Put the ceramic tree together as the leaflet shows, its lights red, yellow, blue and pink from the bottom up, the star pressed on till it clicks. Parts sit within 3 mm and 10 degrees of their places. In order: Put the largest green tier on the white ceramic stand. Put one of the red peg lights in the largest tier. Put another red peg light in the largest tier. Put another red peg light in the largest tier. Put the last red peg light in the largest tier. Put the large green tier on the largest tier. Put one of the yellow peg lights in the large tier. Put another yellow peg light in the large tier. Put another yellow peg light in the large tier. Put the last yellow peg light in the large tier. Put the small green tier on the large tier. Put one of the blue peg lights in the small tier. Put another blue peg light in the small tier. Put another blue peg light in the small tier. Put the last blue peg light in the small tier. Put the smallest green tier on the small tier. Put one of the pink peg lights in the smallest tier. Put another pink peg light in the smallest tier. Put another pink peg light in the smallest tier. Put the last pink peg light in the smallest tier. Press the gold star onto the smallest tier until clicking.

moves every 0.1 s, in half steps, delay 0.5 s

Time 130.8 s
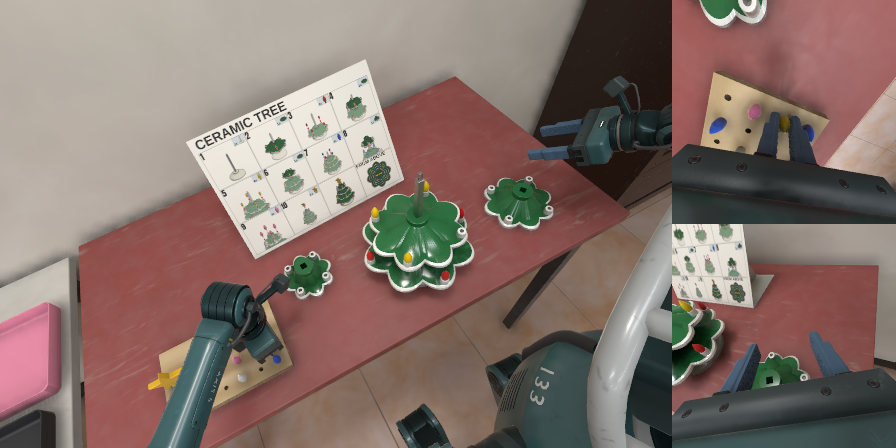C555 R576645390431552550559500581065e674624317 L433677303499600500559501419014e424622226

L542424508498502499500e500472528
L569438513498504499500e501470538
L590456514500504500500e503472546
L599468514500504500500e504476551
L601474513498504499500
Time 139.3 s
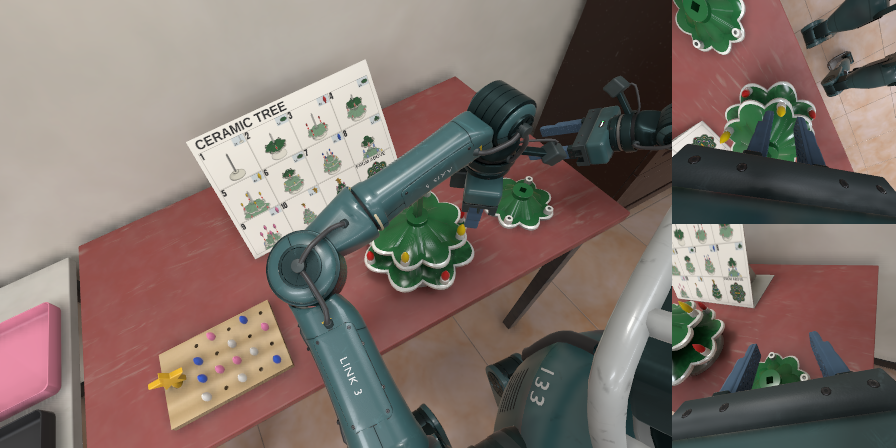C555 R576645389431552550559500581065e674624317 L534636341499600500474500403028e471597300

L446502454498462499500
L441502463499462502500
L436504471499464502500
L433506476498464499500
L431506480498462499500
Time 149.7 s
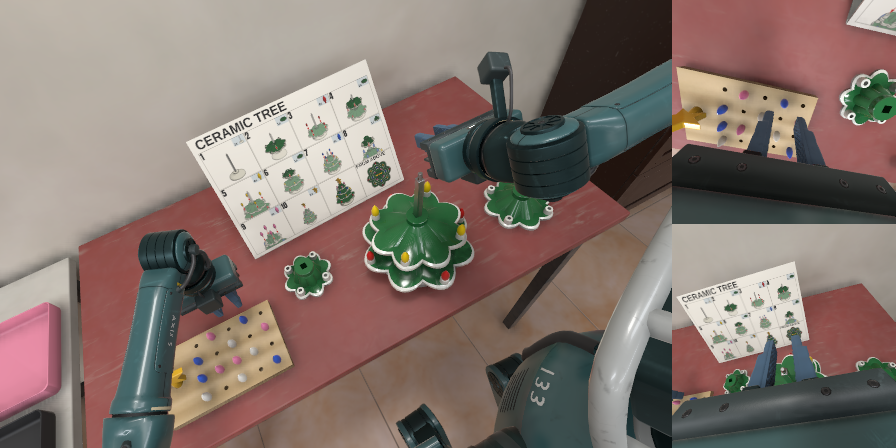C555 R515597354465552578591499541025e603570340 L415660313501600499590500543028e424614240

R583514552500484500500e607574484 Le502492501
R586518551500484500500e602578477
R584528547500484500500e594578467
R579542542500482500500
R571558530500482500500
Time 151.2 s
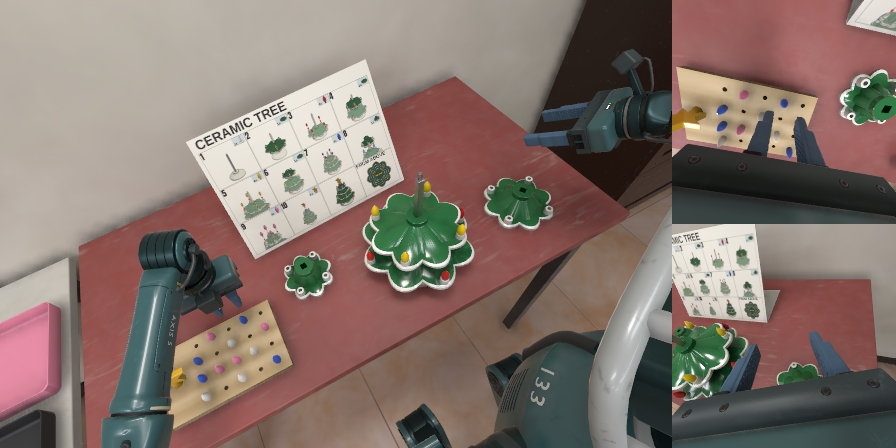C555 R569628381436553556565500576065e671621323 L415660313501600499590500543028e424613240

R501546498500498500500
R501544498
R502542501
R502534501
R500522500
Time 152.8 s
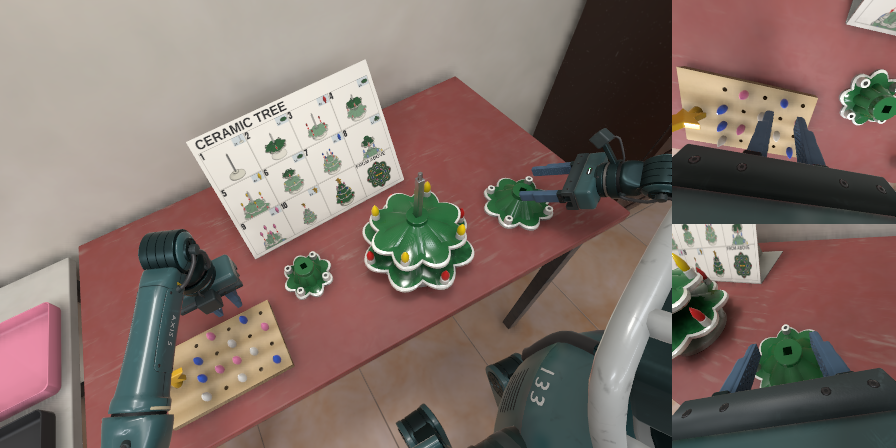C555 R573661377431553549558500582065e676626313 L415660313501600499590500543028e424613240

R495518504
R496514502
hold
hold
hold
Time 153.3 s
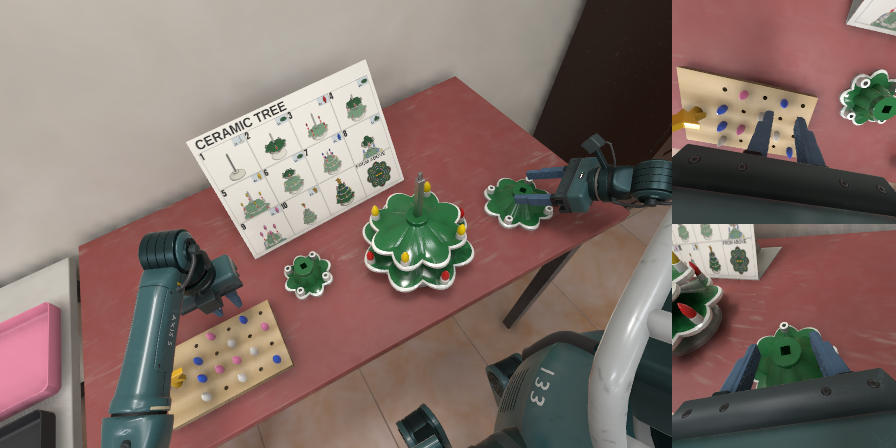C555 R572666378431553549558500582065e675626315 L415660313501600499590500543028e424613240

R500500500500500500460
R499500502500500500460
R499500502500500500460
R500500500500500500460
R500500500500500500460
R500500500500500500490
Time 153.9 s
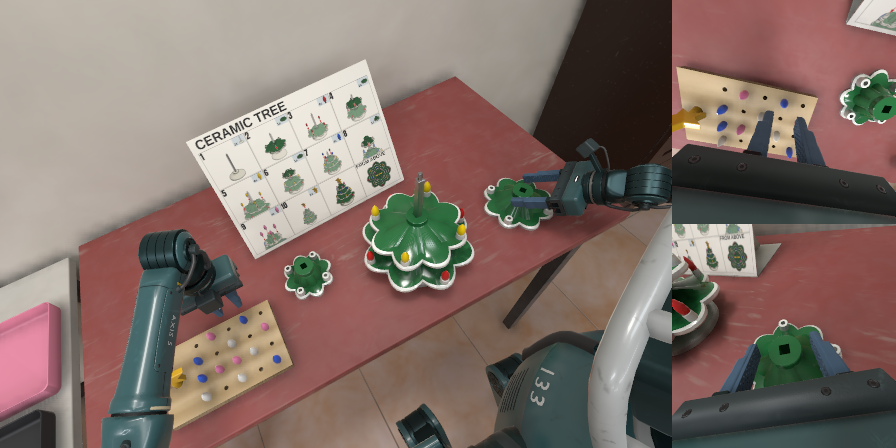C555 R571668378431553549558500582065e674625317 L415660313501600499590500543028e424613240

R500500500500500500490
R500500500500500500490
hold
hold
hold
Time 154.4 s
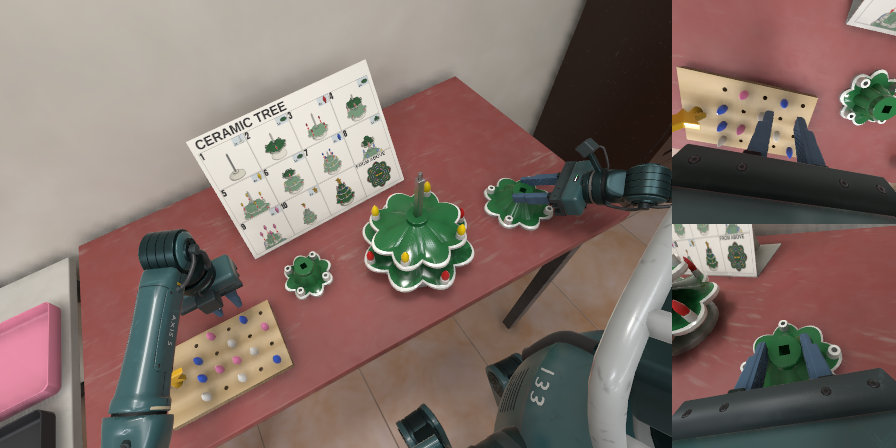C555 R571668379431553549558500582042e674625317 L415660313501600499590500543028e424613240

hold
R500498500
R502494501
R502492501
R500492500
R498494499502500501500
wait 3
R500494500
R500488500
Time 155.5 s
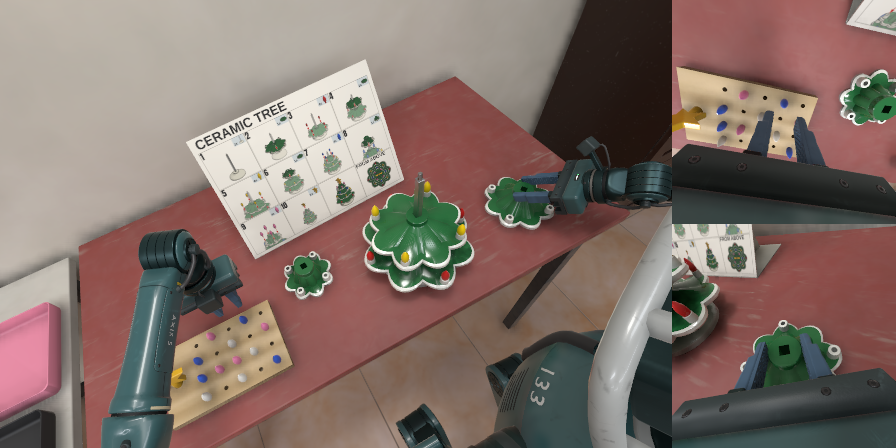C555 R571668379431553549558500582042e674625317 L415660313501600499590500543028e424613240

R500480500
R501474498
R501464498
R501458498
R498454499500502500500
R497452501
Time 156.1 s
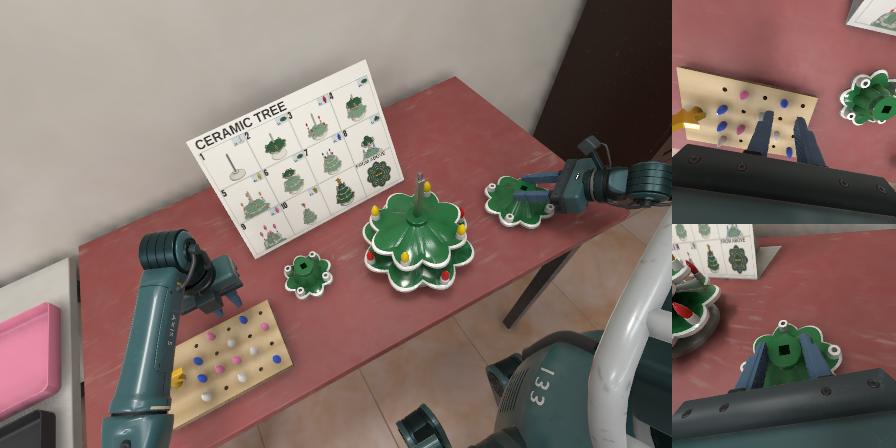C555 R571666379431553549558499582042e674625317 L415660313501600499590500543028e424613240

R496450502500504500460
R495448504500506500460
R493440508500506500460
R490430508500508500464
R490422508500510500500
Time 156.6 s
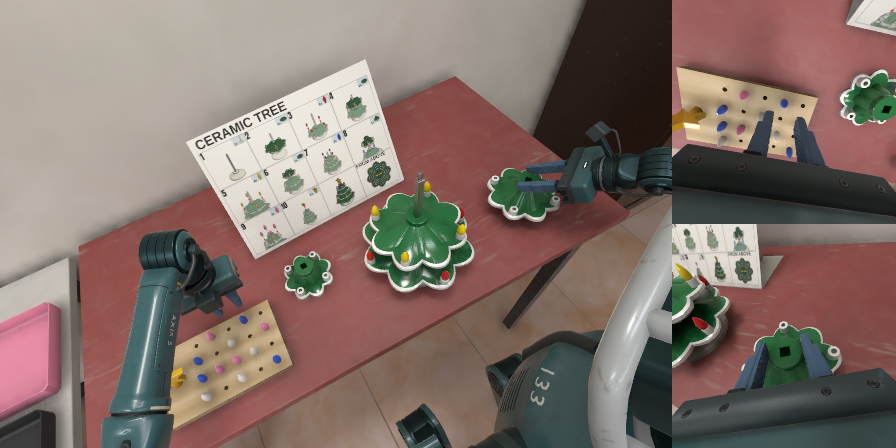C555 R571657378431553549558500582043e675625316 L415660313501600499590500543028e424613240

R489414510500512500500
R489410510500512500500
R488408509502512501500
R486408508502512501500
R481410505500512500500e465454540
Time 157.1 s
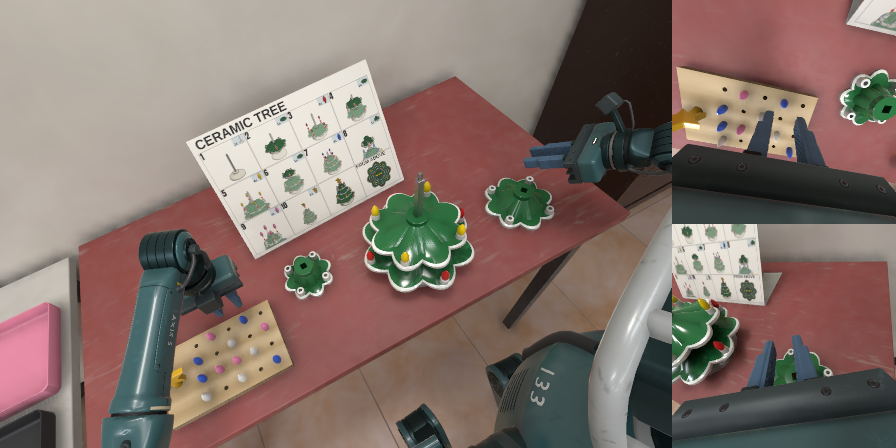C555 R569642380433553553562500579018e673623319 L415660313501600499590500543028e424613240

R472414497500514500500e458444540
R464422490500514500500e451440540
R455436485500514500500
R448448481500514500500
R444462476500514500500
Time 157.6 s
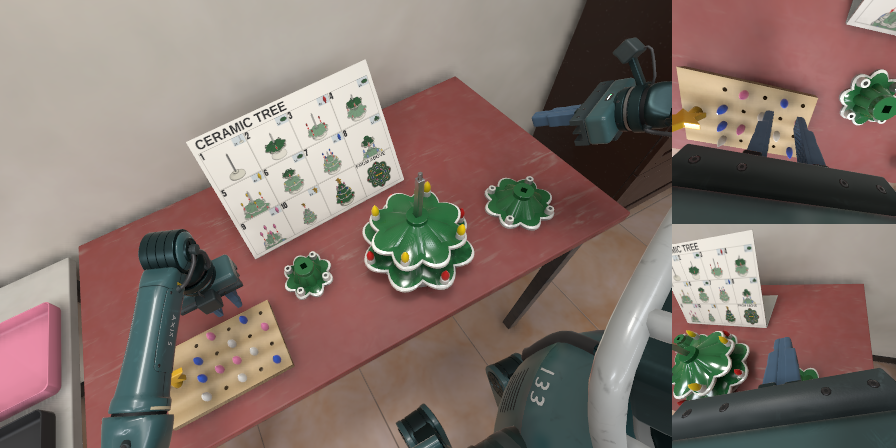C555 R567619382439552560570499572000e667617328 L415660313501600499590500543028e424613240

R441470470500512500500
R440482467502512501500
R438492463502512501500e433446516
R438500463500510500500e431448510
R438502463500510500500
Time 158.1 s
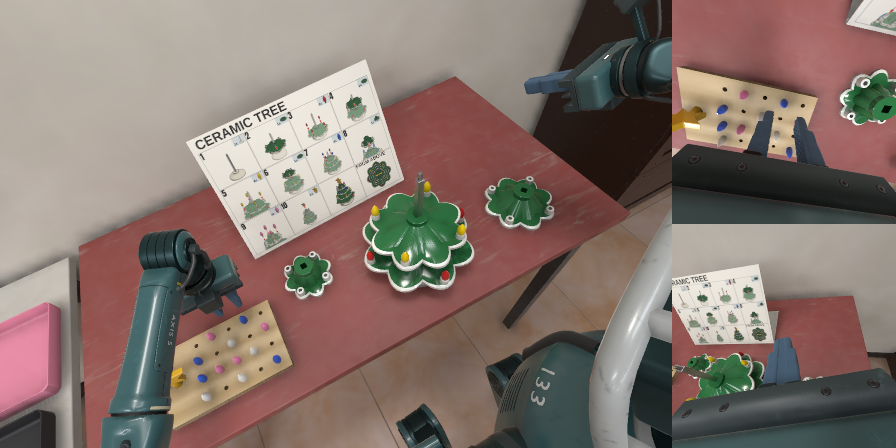C555 R557600379447553567578500562000e654602339 L415660313501600499590500543028e424613240

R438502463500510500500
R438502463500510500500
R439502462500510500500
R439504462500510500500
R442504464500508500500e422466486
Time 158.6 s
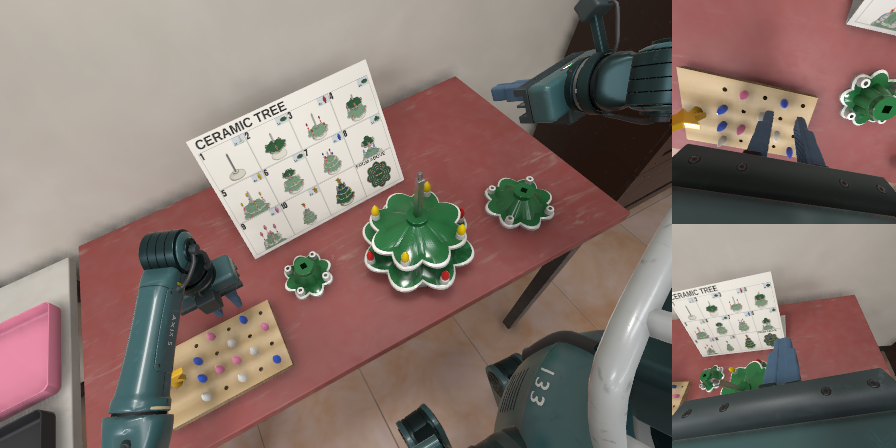C555 R541595370455553572585500553000e636588344 L415660313501600499590500543028e424613240

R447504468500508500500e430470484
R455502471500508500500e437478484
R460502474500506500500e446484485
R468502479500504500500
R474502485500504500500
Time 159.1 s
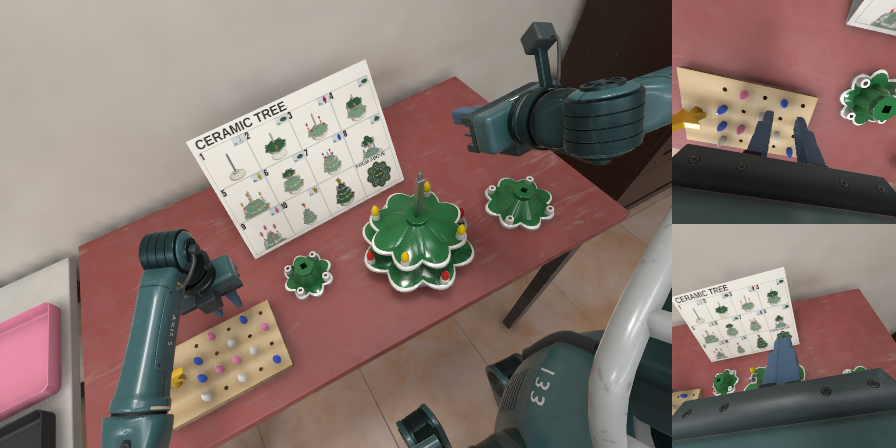C555 R525596360462553576589500545000e614578345 L415659313501600499590500543028e424613240

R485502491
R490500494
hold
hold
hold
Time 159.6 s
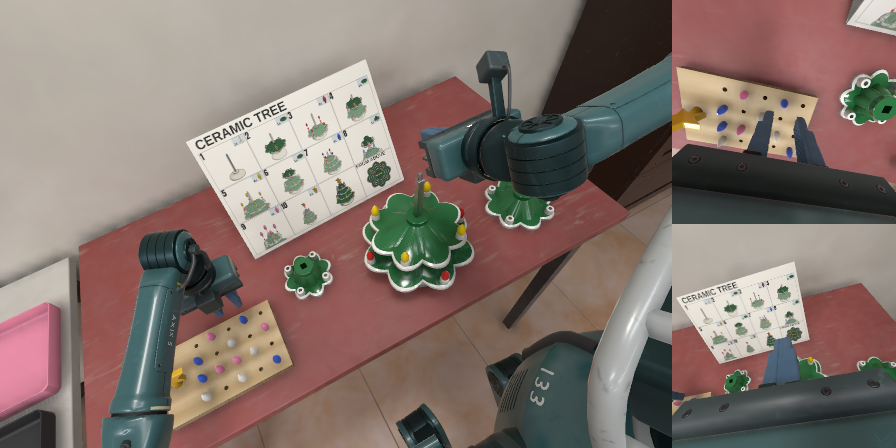C555 R513597353467553578592499539000e599572341 L415660313501600499590500543028e424613240

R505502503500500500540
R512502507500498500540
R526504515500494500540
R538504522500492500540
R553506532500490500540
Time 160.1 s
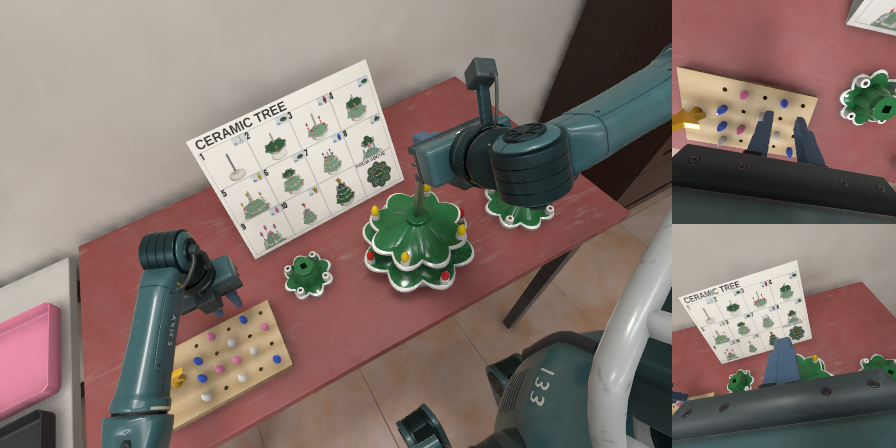C555 R511597351468553579592499538000e596571340 L415660313501600499590500543028e424613240

R564508540500488500538
R575510547500486500500
R582510551500484500500e616552508
R586510551500484500500e622558498
R586512551500484500500e616566489
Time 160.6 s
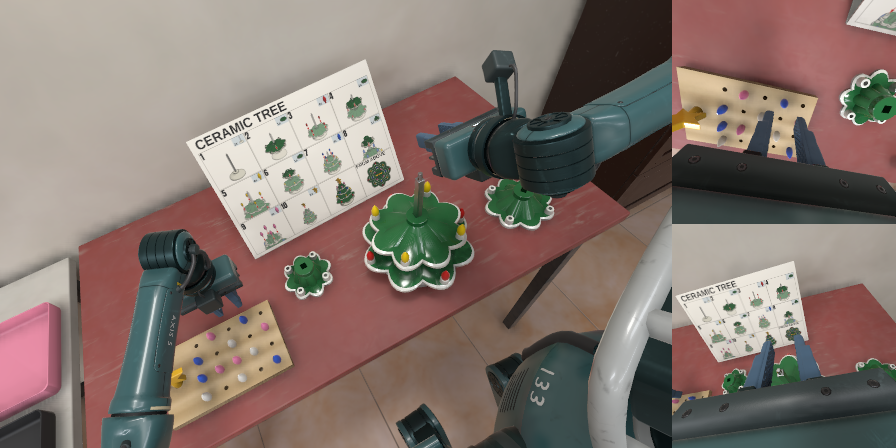C555 R517598355464553577591499542032e602574342 L415660313501600499590500543028e424613240

R586514551500484500500e609572481
R586518551500484500500e603574471
R583528544500484500500e595574461
R579542540498482499500
R571558530500482500500
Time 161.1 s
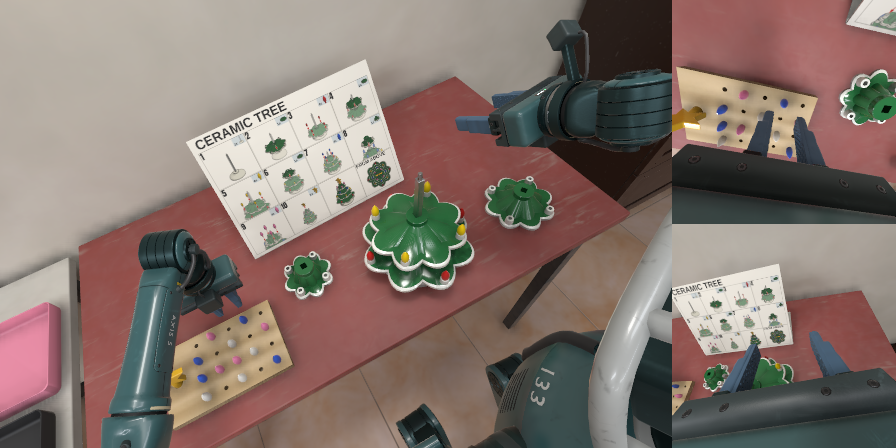C555 R537600367454552572584499554065e630586346 L415659313501600499590500543028e424613240

R562572518500482500500
R549586503500484500500
R540594496500484500500
R529596490500486500500
R527596486500488500500
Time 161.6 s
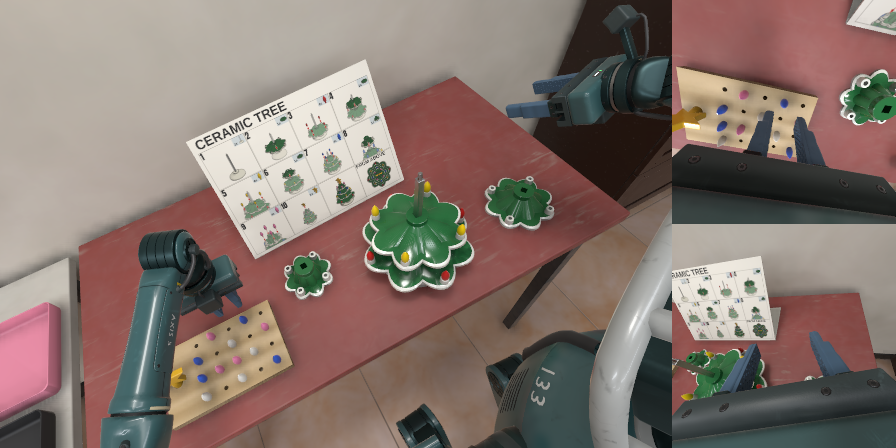C555 R559608380443553564575500567065e657605337 L415660313501600499590500543028e424613240

R524592484500488500500
R520582486498490499500e520524458
R513570489498492499500
R509558493500494500500
R505550496
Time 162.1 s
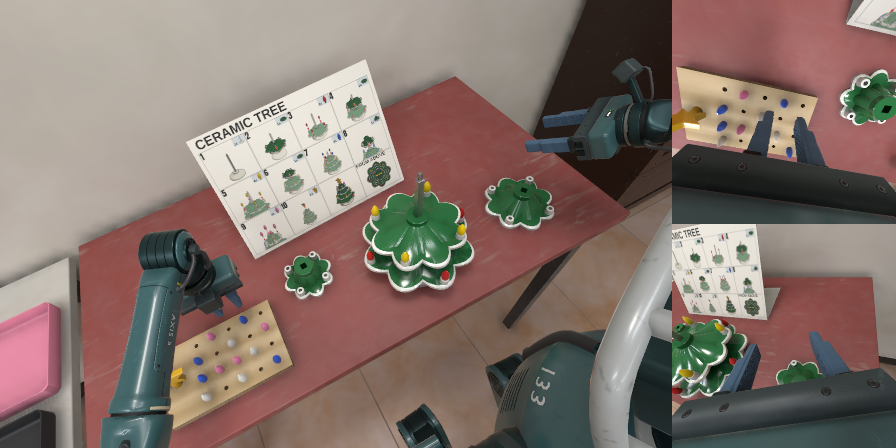C555 R570631380435552555564500576065e671621322 L415660313501600499590500543028e424613240

R502548497
R500544500
R500542500
R500532500
R502522501
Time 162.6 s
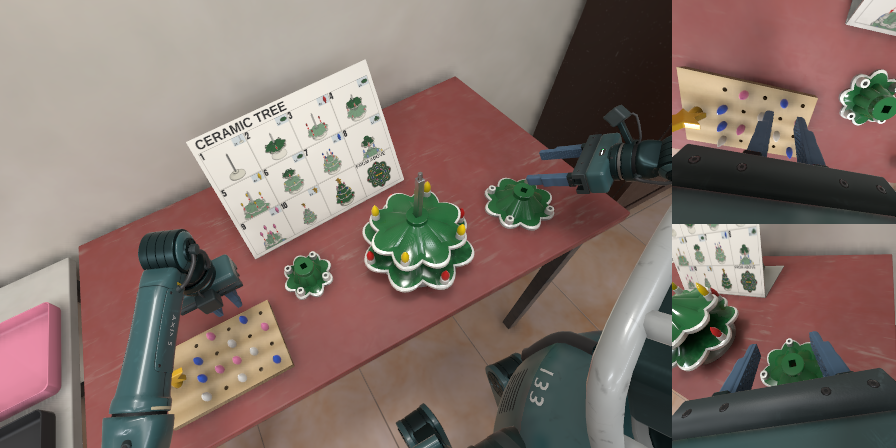C555 R574650377431552550558500581065e676626312 L415659313501600499590500543028e424613240

R502510501
hold
hold
R497506501
R496512502501498498500
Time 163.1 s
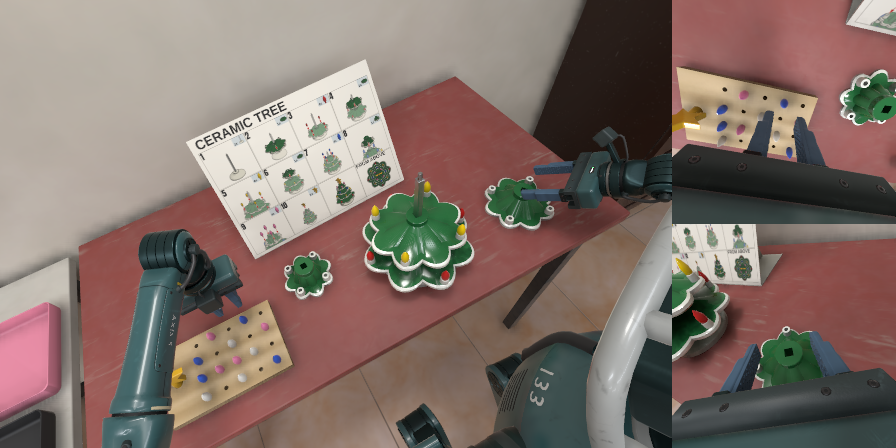C555 R574660377431552550558500581065e676626312 L415660313501600499590500543028e424613240

R494518503
R492520505
R492522505
R494522506498500499500
R494518506
R495512504
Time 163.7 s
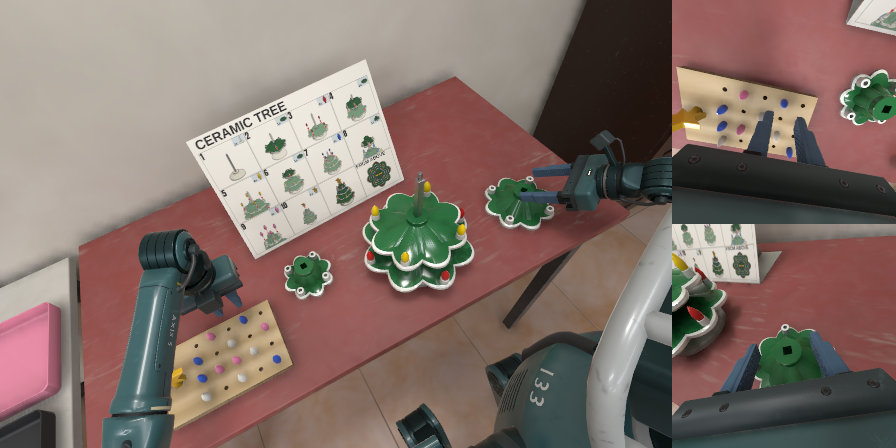C555 R573662377431552550558499581065e676626313 L415660313501600499590500543028e424613240

R497506501
hold
hold
R500500500500500500460
R500500500500500500460
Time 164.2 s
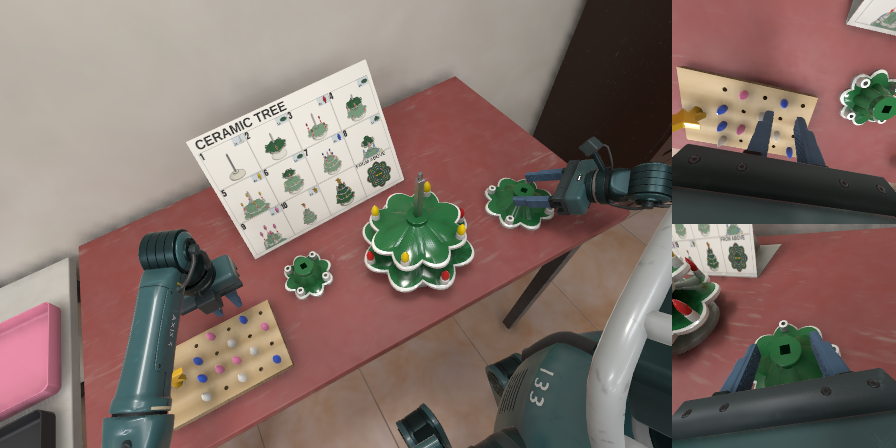C555 R572668378431553549558499582065e674626316 L415660313501600499590500543028e424613240

R500500500500500500460
R500500500500500500460
R500500500500500500460
R500500500500500500490
R500500500500500500490
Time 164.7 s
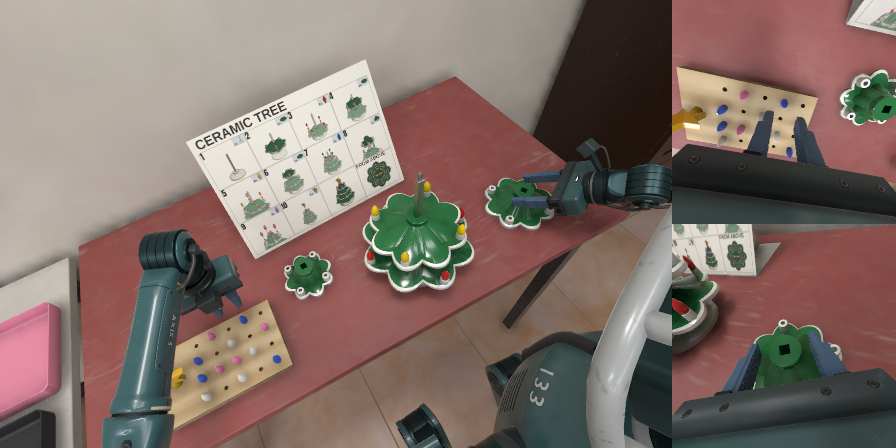C555 R571668378431553549558499582057e674626317 L415660313501600499590500543028e424613240

R500500500500500500490
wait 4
R500498500
R500494500
R500490500
R499486502
R497486505
R493488512502502501500
R490492517502504501500
